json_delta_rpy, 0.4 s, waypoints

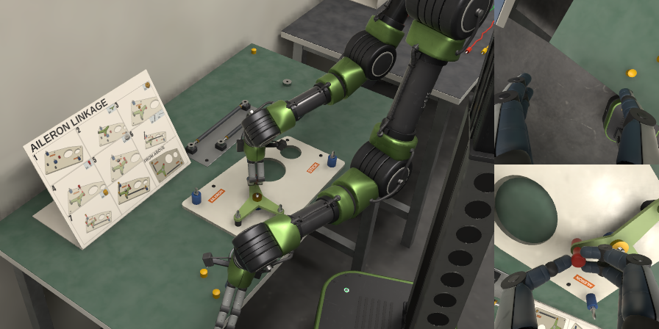R 464 96 54, 0 3 -100, -39 92 3, 10, tips 0 -14 130, 12 13 130, -12 13 131. L 413 564 108, 23 24 -94, 16 -97 -20, 126, tips 0 75 145, 12 -74 147, -12 -74 147. Base. Camera 196 1390 1270, 16 -73 -66, -97 -24 2

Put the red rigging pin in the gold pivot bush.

{"right": {"position": {"x": 1.1, "y": 0.1, "z": 1.4}, "rotation": {"roll": 0.1, "pitch": 0.4, "yaw": -0.3}, "grip": 0.18, "thumb": {"thumb_x": 0.0, "thumb_y": -7.3, "thumb_z": 0.2}, "index": {"index_x": 0.0, "index_y": 7.2, "index_z": 0.2}, "middle": {"middle_x": 0.0, "middle_y": 8.3, "middle_z": 0.1}}, "left": {"position": {"x": -0.1, "y": -0.4, "z": 0.3}}, "base": {"forward": -0.1, "left": 0.2, "turn_left": 0.0}}
